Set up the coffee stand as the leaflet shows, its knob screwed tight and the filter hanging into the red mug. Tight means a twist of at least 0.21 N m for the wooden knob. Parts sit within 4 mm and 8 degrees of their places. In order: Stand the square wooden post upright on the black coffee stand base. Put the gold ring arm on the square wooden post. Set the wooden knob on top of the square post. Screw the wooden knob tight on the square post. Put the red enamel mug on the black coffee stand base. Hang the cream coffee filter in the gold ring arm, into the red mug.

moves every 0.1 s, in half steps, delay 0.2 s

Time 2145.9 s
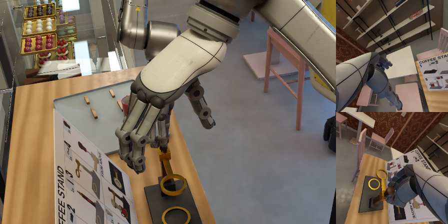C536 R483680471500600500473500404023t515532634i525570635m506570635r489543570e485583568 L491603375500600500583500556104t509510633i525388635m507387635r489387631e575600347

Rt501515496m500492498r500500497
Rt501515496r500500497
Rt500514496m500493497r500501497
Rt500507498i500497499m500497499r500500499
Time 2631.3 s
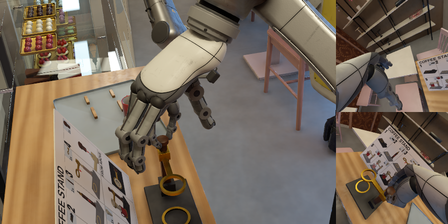C536 R483681471500600500420500440021t516532634i525569635m506569635r489544565e479580554 L491603374500600500583500556104t509510633i525388635m507387635r489387631e575600347

Rt501517495i499491497m500493497r500501497
R503498501500516500500t501516496i498492498m500494498
R503498501501540502500t501515496i498493498r500501498
R502498499501570502500t500514496m500495498r500501499e472510415
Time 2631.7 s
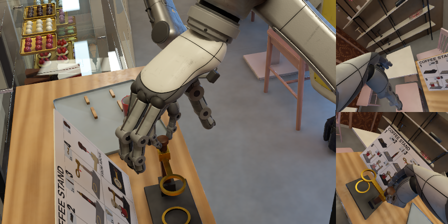C536 R482681471500600500419500441022t515532634i526569635m506569635r489545562e479580553 L491603375500600500583500556104t509510633i525388635m507387635r489387631e575600347

R503500498500596500500t500513496i499493498r500501499
R503500498500610500500t500512496i499494498e472522376
R503498498503612501500t500513496
R503498501504612502500t500514496i499493498
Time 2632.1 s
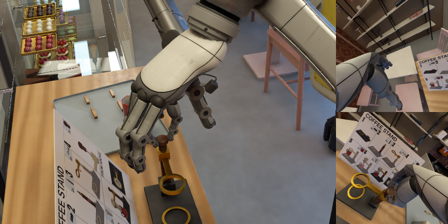C536 R482681471501600499400501492022t515531634i526569635m507570635r489546560e473583535 L491603374500600500583500556104t509510633i525388635m507387635r489387631e575600347

R504500502503614501500t501517495i499492498m500494498
R504498502501614502500t501518495m500493498e492536445
R503498501502614499500t501519495i499491498
R503500501502614499500t501518495m500492497
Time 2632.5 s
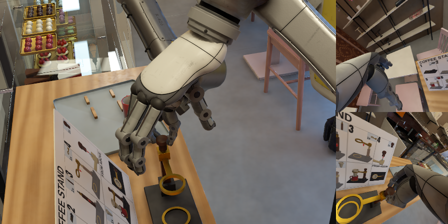C536 R482681471500600500426500567022t515531634i526569635m507569635r489546560e470590520 L491603374500600500583500556104t509510633i525388635m507387635r489387631e575600347

R503500501500614500500t500516495
R504500502500614500500t500514496i498492498m500493498e495530513
R502500503499612498500t500513497i498493498m499494498
R501500502499612498500t500512497i498494498m499495498
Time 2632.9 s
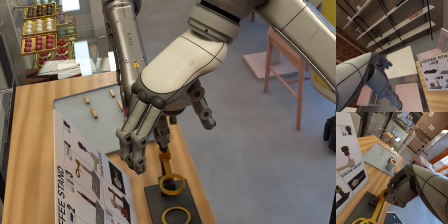C536 R483681471500600501499499600022t515532634i526569635m507570635r489546560e469597519 L491603374500600500583500556104t509510633i525388635m507387635r489387631e576600347

R503500501499614498500t500511497
R503500501498614501500t500511497i499495498m500496498
R501498502498614501500t500512497e504512574
R503498501497600499500t500513496i499494498m500495498
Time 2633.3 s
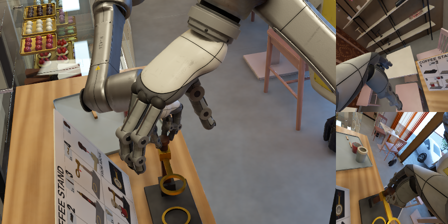C536 R483681471500600501572499570022t515531634i525569635m506569635r489546560e469602530 L491603374500600500583500556104t509510633i525388635m507387635r489387631e575600347

R503498501499576498500t500514496i499493498
R503498501499548498500t500506498i499497499m500497499
R503498501497524499500t500499500i499500500m500500499
Ri500501500m500501500
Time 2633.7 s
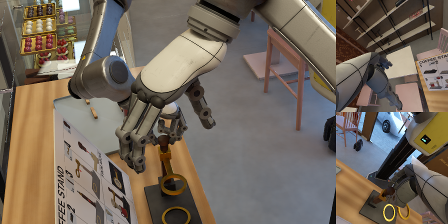C536 R483681471500600501599500514022t515531634i526569635m506570635r489546560e470603543 L491603375500600500583500556104t509510633i525388635m507387635r489387631e576600347

R503498498498498501500t500499500m500501500
R502498499500480500500i500501500m500501500
R503498501500458500500t500498500i500502500m500502500
R503498501500430500500t499495500i500505500m500505500r500499502
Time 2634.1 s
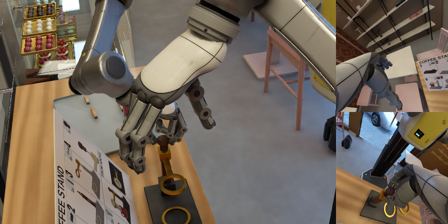C536 R483681471500600500600500510026t515529634i526571635m506571635r489546560e470603543 L491603374500600500583500556104t509510633i525388635m507387635r489387631e575600347

R503498498500406500500t499495500r500499505e491490422
R503498498501392502500t500497500r500498508
R503498498501388502500i500502500r500498507
R503498501503388501500r500499505
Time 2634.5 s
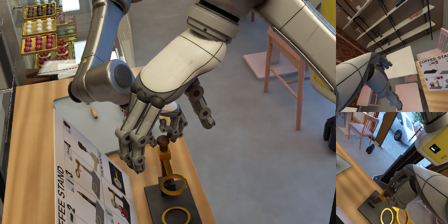C536 R482681471501600499585500552034t514525634i526575635m506575635r489545562e469602534 L491603375500600500583500556104t509510633i525388635m507387635r489387631e575600347

R503496501502388503500r500499503
R503498501502388503500r500500502e506468455
R503498501501388502500m500501500e513446458
R503498501501386502500r500500501
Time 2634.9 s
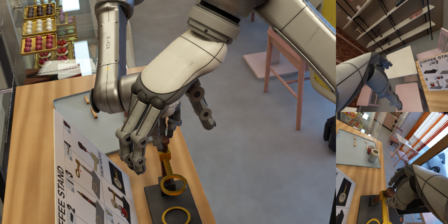C536 R483681471501600499512501599036t514524634i526577635m506576635r489543570e469597520 L491603374500600500583500556104t509510633i525388635m507387635r489387631e575600347

R502494499501386502500e511454495
R503496501501388502500
R501496502501390502500
R501498502498388501500
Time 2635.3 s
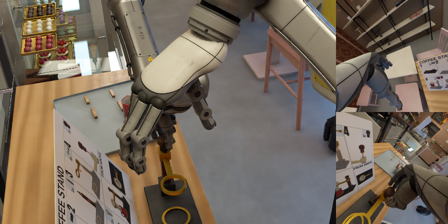C536 R483681471501600500436500577037t514524634i526577635m506577635r489543571e471587519 L491603374500600500583500556104t509510633i525388635m507387635r489387631e575600347

R503498501498388501500
R503498501498388501500
R503498501498390501500
R504496502498404501500
